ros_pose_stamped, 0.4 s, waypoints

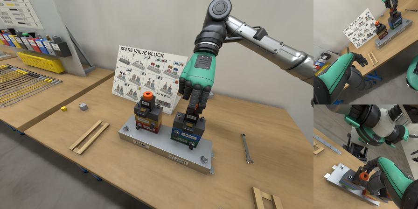R 410 -153 222, 0 1 -100, -87 49 1, 22, tips 15 29 124, 25 65 125, 6 67 126, -9 40 58, -21 41 53. L 269 329 303, -1 0 -100, -86 50 1, 55, tips 15 -12 124, 24 -81 125, 6 -82 126, -9 -40 66, -22 -39 59. Base. Camera 183 -10 428, 76 -10 -65, -11 -99 2
right_pose: {position: {x: 0.4098, y: -0.1530, z: 0.2220}, orientation: {x: -0.506, y: 0.863, z: 0.005, w: 0.002}}
right_gripper: {position: 0.0224}
right_thumb: {thumb_x: 0.0151, thumb_y: 0.0287, thumb_z: 0.1238}
right_index: {index_x: 0.0252, index_y: 0.0651, index_z: 0.1254}
right_middle: {middle_x: 0.0058, middle_y: 0.0670, middle_z: 0.1257}
right_ring: {ring_x: -0.0094, ring_y: 0.0400, ring_z: 0.0583}
right_little: {little_x: -0.0214, little_y: 0.0407, little_z: 0.0528}
left_pose: {position: {x: 0.2687, y: 0.3295, z: 0.3027}, orientation: {x: 0.498, y: -0.867, z: -0.002, w: 0.003}}
left_gripper: {position: 0.0545}
left_thumb: {thumb_x: 0.0149, thumb_y: -0.0118, thumb_z: 0.1242}
left_index: {index_x: 0.0236, index_y: -0.0808, index_z: 0.1251}
left_middle: {middle_x: 0.0059, middle_y: -0.0817, middle_z: 0.1255}
left_ring: {ring_x: -0.0094, ring_y: -0.0398, ring_z: 0.0658}
left_little: {little_x: -0.0216, little_y: -0.0393, little_z: 0.0591}
base: {forward: 0.0000, left: 0.0000, turn_left: 0.000}

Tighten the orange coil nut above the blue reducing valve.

right_pose: {position: {x: 0.4091, y: -0.1548, z: 0.2229}, orientation: {x: -0.403, y: 0.915, z: 0.005, w: 0.001}}
right_gripper: {position: 0.0080}
right_thumb: {thumb_x: 0.0187, thumb_y: 0.0570, thumb_z: 0.1129}
right_index: {index_x: 0.0211, index_y: 0.0482, index_z: 0.1194}
right_middle: {middle_x: 0.0058, middle_y: 0.0496, middle_z: 0.1188}
right_ring: {ring_x: -0.0104, ring_y: 0.0417, ring_z: 0.0565}
right_little: {little_x: -0.0214, little_y: 0.0415, little_z: 0.0511}
left_pose: {position: {x: 0.2688, y: 0.3293, z: 0.3027}, orientation: {x: 0.498, y: -0.867, z: -0.003, w: 0.003}}
left_thumb: {thumb_x: 0.0148, thumb_y: -0.0114, thumb_z: 0.1242}
left_index: {index_x: 0.0236, index_y: -0.0814, index_z: 0.1251}
left_middle: {middle_x: 0.0060, middle_y: -0.0821, middle_z: 0.1255}
left_ring: {ring_x: -0.0094, ring_y: -0.0399, ring_z: 0.0653}
left_little: {little_x: -0.0215, little_y: -0.0393, little_z: 0.0591}
